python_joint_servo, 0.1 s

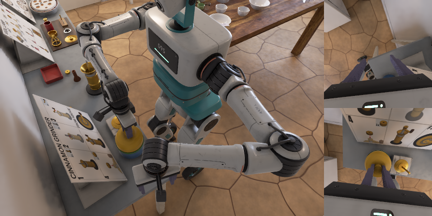R joints 97 -5 -93 83 97 -87 88, 385 106 143, 0 0 -100, 0 -100 0, 28. L joints 126 71 -123 113 -79 87 -67, 399 360 168, 0 0 -100, 96 -26 0, 91. Torso joints 354. Base. Camera 501 545 896, -32 -50 -81, -84 54 0
right.servo_j([1.688, -0.089, -1.624, 1.454, 1.694, -1.519, 1.539])
right.gripper.move(0.028)
left.servo_j([2.197, 1.240, -2.148, 1.965, -1.384, 1.519, -1.174])
left.gripper.move(0.091)
torso.move(0.354)
base.move(0.000, 0.000, 0.000)

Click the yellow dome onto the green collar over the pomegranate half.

right.servo_j([1.695, -0.087, -1.618, 1.458, 1.700, -1.527, 1.541])
right.gripper.move(0.012)
left.servo_j([2.198, 1.241, -2.148, 1.966, -1.384, 1.520, -1.173])
